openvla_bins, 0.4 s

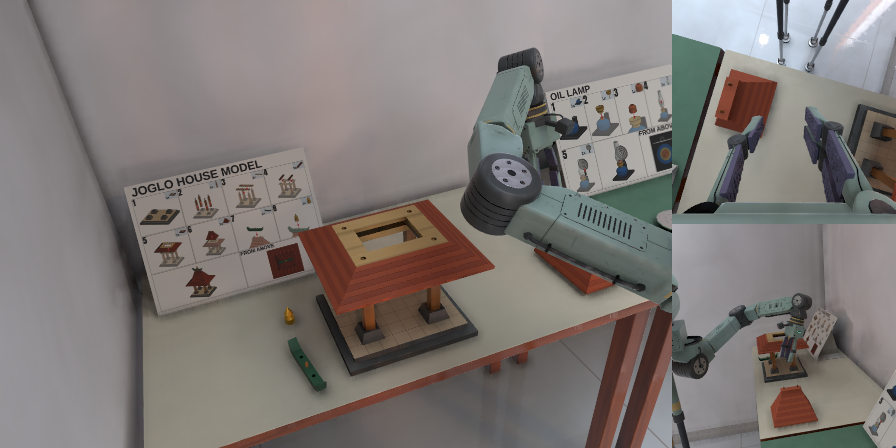R 427 -69 1057, 29 93 23, -82 37 -43, 52. Base. Camera 768, -10 -84 -53

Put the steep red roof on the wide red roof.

200 128 150 120 173 148 111 128 128 128
